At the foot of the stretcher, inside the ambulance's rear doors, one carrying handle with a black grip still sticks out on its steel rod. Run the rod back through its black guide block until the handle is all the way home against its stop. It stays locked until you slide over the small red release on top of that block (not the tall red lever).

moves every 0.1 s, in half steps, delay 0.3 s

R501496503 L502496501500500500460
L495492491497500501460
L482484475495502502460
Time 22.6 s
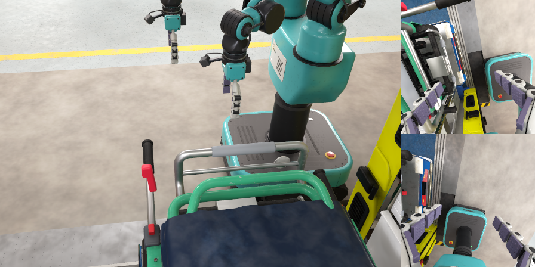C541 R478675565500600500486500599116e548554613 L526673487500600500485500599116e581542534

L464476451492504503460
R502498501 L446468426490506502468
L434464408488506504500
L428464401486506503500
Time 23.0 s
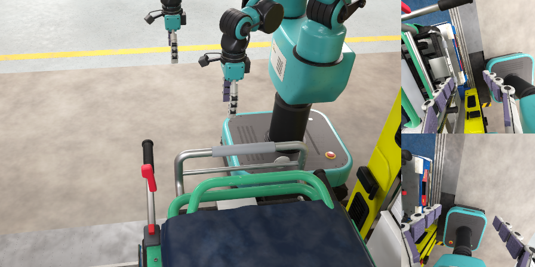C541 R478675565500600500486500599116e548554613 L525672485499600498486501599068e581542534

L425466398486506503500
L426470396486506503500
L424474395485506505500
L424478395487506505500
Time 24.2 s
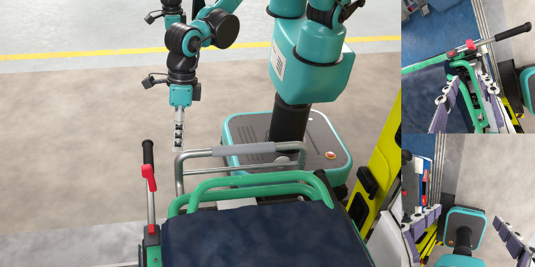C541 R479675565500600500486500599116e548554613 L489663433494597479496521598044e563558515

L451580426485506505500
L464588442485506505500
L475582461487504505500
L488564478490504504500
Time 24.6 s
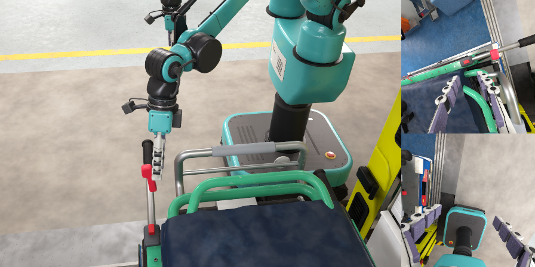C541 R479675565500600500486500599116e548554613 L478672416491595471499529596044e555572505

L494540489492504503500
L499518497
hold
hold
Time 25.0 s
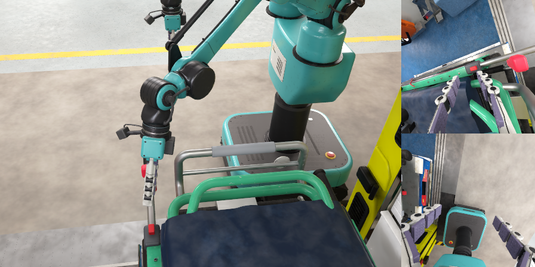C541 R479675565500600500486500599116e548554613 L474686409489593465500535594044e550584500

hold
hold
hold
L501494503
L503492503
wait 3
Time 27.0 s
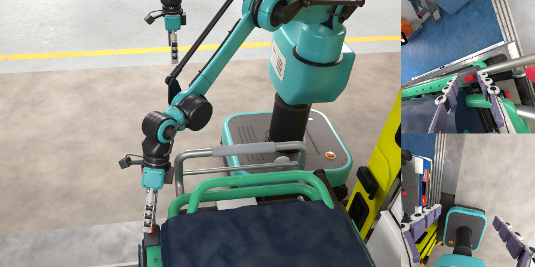C541 R479675565500600500486500599116e548554613 L472707406488593464501536593044e546600495

L505496476
L504496474
L507496468
L507496468
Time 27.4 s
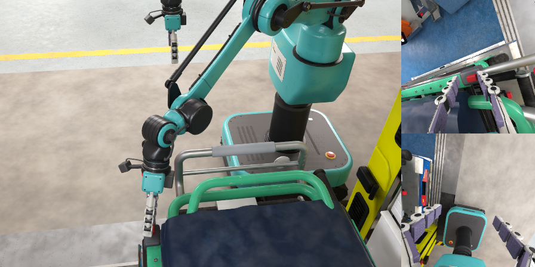C541 R479675565500600500486500599116e548554613 L473708404488593465501536593046e546603494

L506496474
R501496503 L503494486
R501496503 L502488501
L501476513
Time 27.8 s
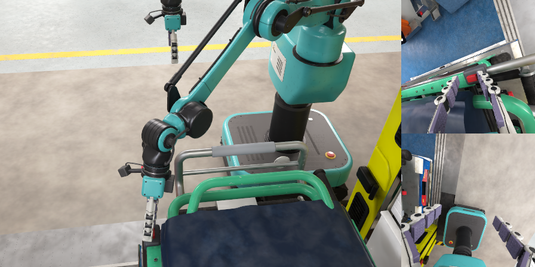C541 R479675565500600500486500599116e548554613 L473708400488593466501535594046e546606492

L502452522
L504434528
L503444525
R501498503 L501468513
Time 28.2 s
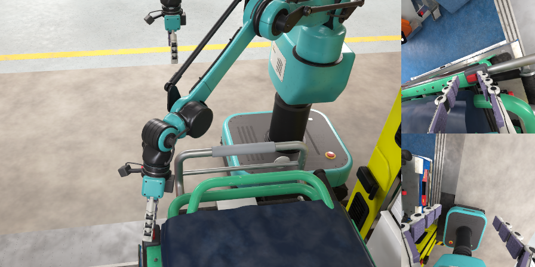C541 R478675565500600500486500599116e548554613 L473707400488593465501535594044e546605492

hold
hold
hold
hold
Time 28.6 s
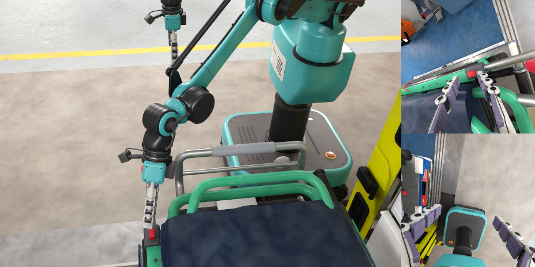C541 R479675565500600500486500599116e548554613 L474699404488593464501536593044e547596495

L503466508500498500460
L504434517503498499460
L501402533503498499460
L501388550505498498463
R501496503 L496388572
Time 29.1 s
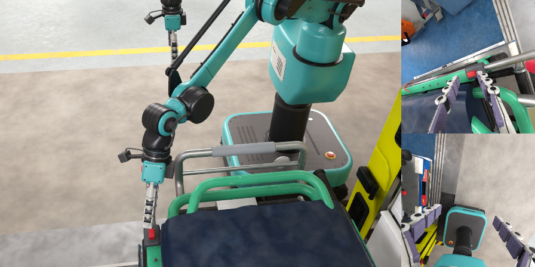C541 R478675565500600500486500599116e548554613 L473698404488593464501536593044e547595495

L493398590505498498500
L488420608505498498500
L488440618506498496500
L484464628506498496500
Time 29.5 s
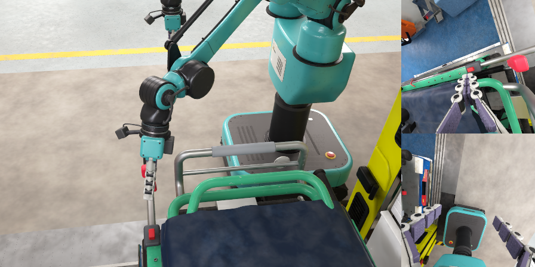C541 R479675565500600500486500599116e548554613 L473682411489594466500534594000e550582501

L484482632
L484500634505498498500
L484514634505498498500
L484528632506498496500
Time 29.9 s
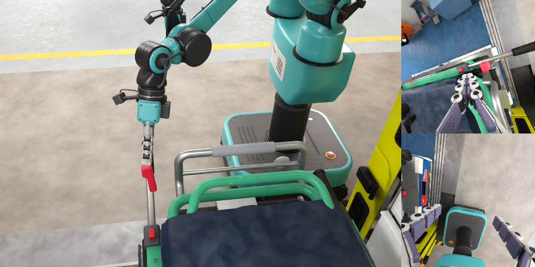C541 R478675565500600500486500599116e548554613 L471671430491595469500531595000e552570511

L483538629506498496500
L484546628508498497500
L484552623508498497500
L484558621
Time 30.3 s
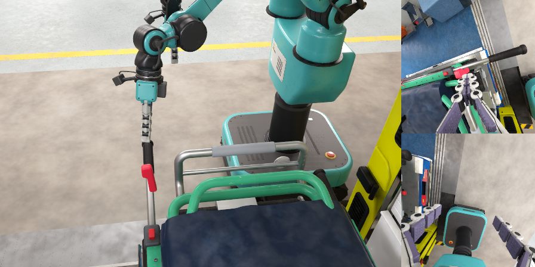C541 R478675565500600500486500599116e548554613 L467673452493595471499529596000e550565520

L484564617505498498500
L486572613505496498500
L487578609508496497500
L486584602
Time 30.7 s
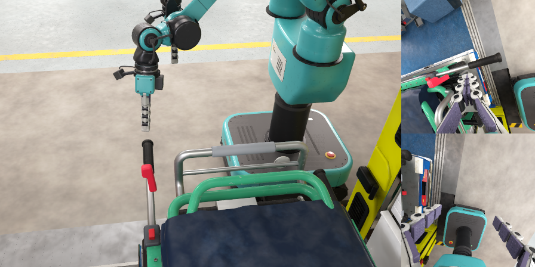C541 R478675565500600500486500599116e548554613 L464682473495596474498526597000e546566527

L486590596508498497500
L487596583506498496500
L492598566506498496500
L497582538505498498500
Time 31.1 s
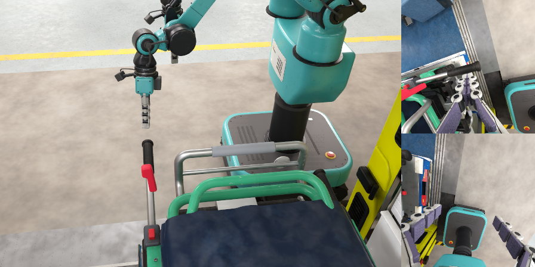C541 R478675565500600500486500599116e548554613 L461695491496597477497523597000e539571532

L500560511505498498500
L503532486
L505514467
L507502451498500499500
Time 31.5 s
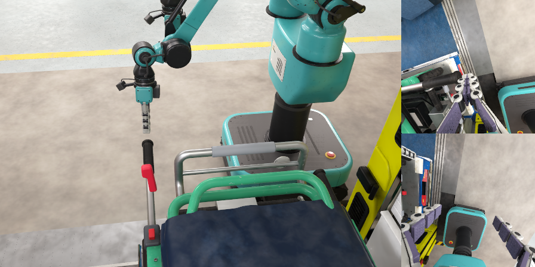C541 R478675565500600500486500599116e548554613 L459712503498598480496520598000e530582535

L509498437
L512496418496500500500
L515496400494500500500
L517496381491500501500
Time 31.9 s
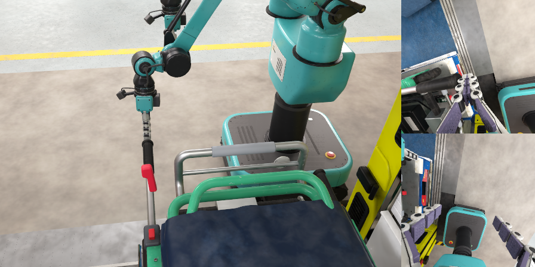C541 R478675565500600500486500599116e548554613 L460717498499598481496519598000e529586532

L519496371
L519496365491500501500
L518496367492500499500
L518496378492500499500
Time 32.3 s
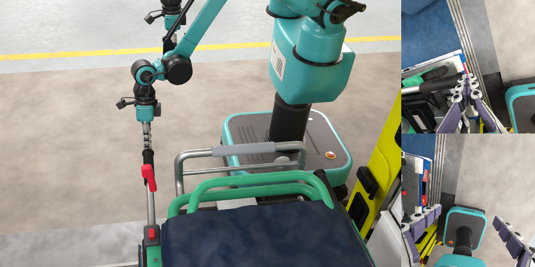C541 R478675565500600500486500599116e548554613 L462717484500598479496521598000e531588525

L515496391492500499500
L513496410
L510496428494500500500
L507496447
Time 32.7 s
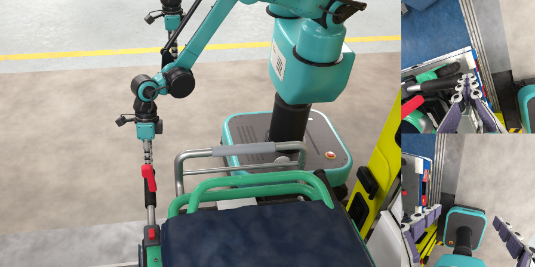C541 R478675565500600500486500599116e548554613 L465717462500597476496524597000e533592515

L506496459
hold
L503496488
L500496504
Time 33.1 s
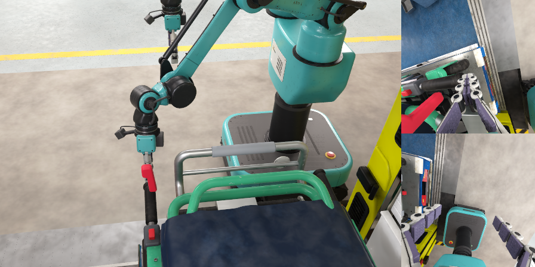C541 R478675565500600500486500599116e548554613 L467717450501596474496526596000e535595510

L497496523
L494496545
L493496560
L495494550
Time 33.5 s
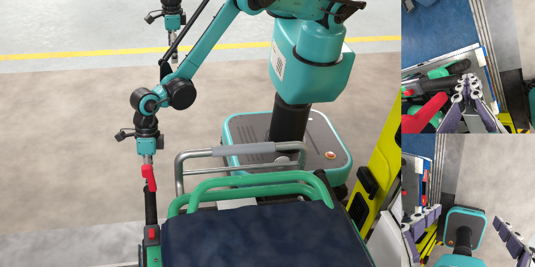C541 R478675565500600500486500599116e548554613 L467717448501596473496527596000e535596509

hold
hold
hold
hold
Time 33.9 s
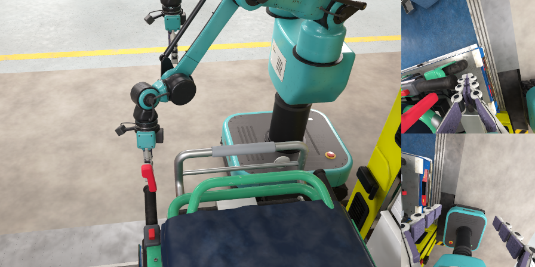C541 R478675565500600500486500599116e548554613 L466717455500596472496528596000e534593513

L498486532500500500540
L493476564497500501540
L490458593497500501540
L487444605500500500540
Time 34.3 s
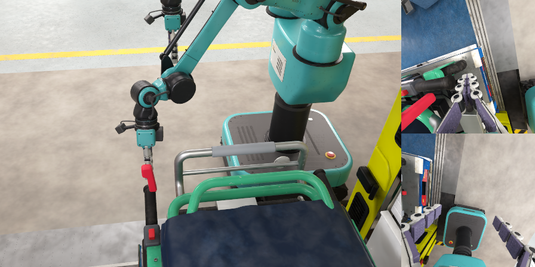C541 R478675565500600500486500599116e548554613 L466717456500596473496527596000e534593514

L488430601500500500540
L490426593500500500540
L494432573500500500540
L496448552500500500527
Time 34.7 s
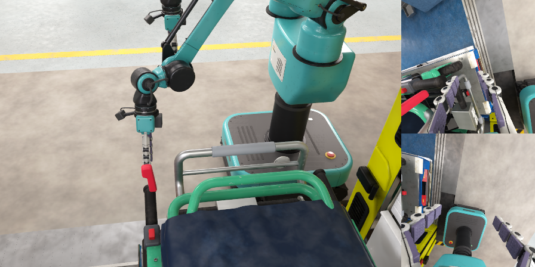C541 R478675565500600500486500599116e548554613 L464712469500596472496528596054e533587520

L497468529
hold
L500492504
hold
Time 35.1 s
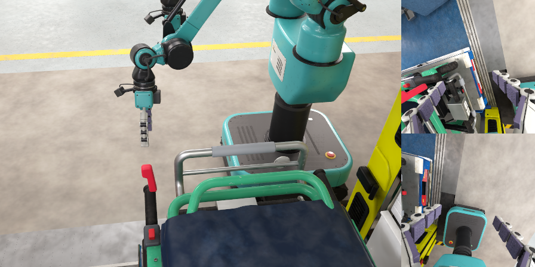C541 R479675565500600500486500599116e548554613 L462701482500596472496528596115e536577528

hold
hold
hold
hold
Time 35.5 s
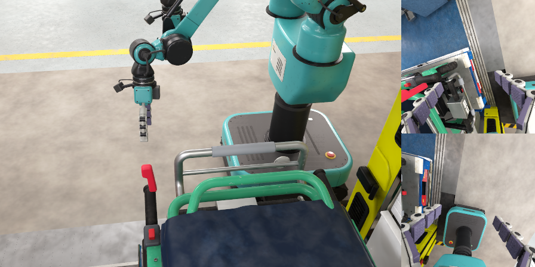C541 R478675565500600500486500599116e548554613 L462700484500596472496528596116e536576529

hold
hold
hold
hold
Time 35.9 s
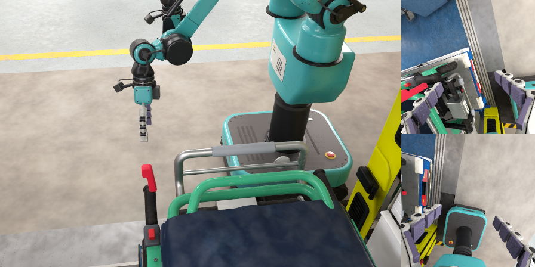C541 R478675565500600500486500599116e548554613 L462700484500596472496528596116e536576529

hold
hold
hold
hold
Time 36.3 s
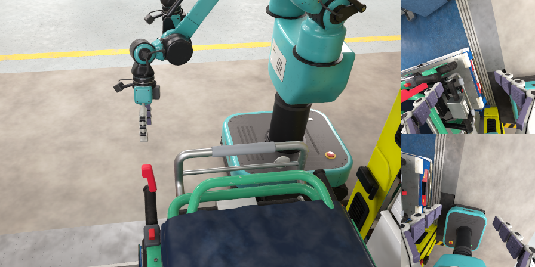C541 R478675565500600500486500599116e548554613 L462700484500596472496528596116e536576529

done
